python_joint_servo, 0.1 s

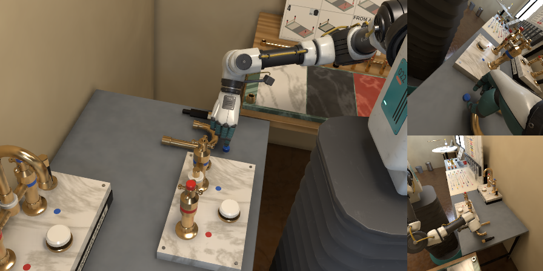R joints -15 51 104 85 -72 -76, 295 -352 49, 0 1 -100, 20 98 1, 18, tips 15 23 124, 15 70 125, 6 44 74, -10 40 66, -21 39 60. Torso joints 449. Base. Camera 454 585 938, -7 -73 -69, -100 1 8
arm.servo_j([-0.256, 0.887, 1.808, 1.483, -1.261, -1.323])
arm.gripper.move(0.018)
arm.move_thumb(0.015, 0.023, 0.124)
arm.move_index(0.015, 0.070, 0.125)
arm.move_middle(0.006, 0.044, 0.074)
arm.move_ring(-0.010, 0.040, 0.066)
arm.move_little(-0.021, 0.039, 0.060)
torso.move(0.449)
base.move(0.000, 0.000, 0.000)

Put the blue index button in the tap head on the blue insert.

arm.servo_j([-0.248, 0.856, 1.792, 1.453, -1.271, -1.337])
arm.move_thumb(0.015, 0.024, 0.125)
